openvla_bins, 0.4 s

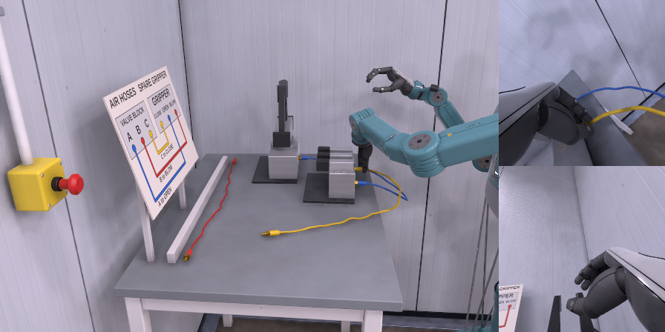R 420 -278 1537, -93 30 -22, -36 -89 28, 26, tips 15 26 125, 21 67 126, 4 67 125. L 390 7 1553, 5 93 36, -18 36 -92, 4, tips 16 -38 124, 22 -54 126, 4 -60 126. Base. Camera 1520, -5 -93 -36

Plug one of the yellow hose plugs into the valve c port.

128 128 128 128 128 128 70 128 128 128 128 128 128 128 128 128 127 128 129 129 128 129 0 125 150 141 129 111 136 128 119 131 128 128 128
